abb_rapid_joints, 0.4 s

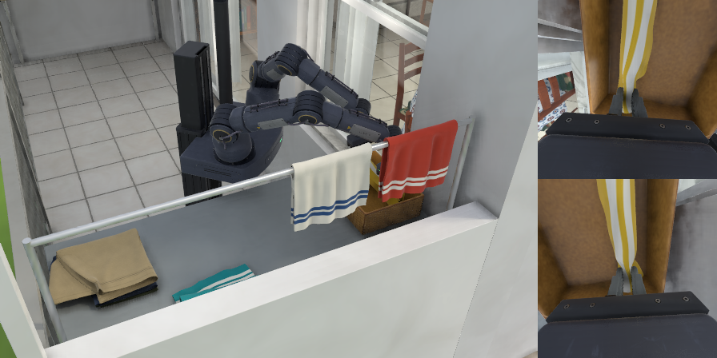R joints -3 66 10 55 -27 57 65, 662 -98 910, 12 12 -99, 70 69 17, 13. L joints -57 72 -58 88 38 48 -48, 523 45 912, 12 11 -99, -69 -70 -17, 13. Torso joints 568. Base. Camera 764 -1737 2143, -27 75 -60, 94 33 0
T_ROB_R: MoveAbsJ [-3.5,65.5,9.6,54.7,-27.0,57.5,65.2], vmax, fine, tool0;
T_ROB_R: g_MoveTo 12.9;
T_ROB_L: MoveAbsJ [-56.8,72.3,-58.5,87.7,38.1,48.0,-48.4], vmax, fine, tool0;
T_ROB_L: g_MoveTo 13.4;
Set_torso [567.5];
Set_base [0.0,0.0,0.0];

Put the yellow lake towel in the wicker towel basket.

T_ROB_R: MoveAbsJ [-2.2,64.9,8.7,58.9,-27.8,54.4,64.8], vmax, fine, tool0;
T_ROB_R: g_MoveTo 7.3;
T_ROB_L: MoveAbsJ [-57.5,73.6,-56.3,89.3,39.5,45.7,-47.6], vmax, fine, tool0;
T_ROB_L: g_MoveTo 7.5;
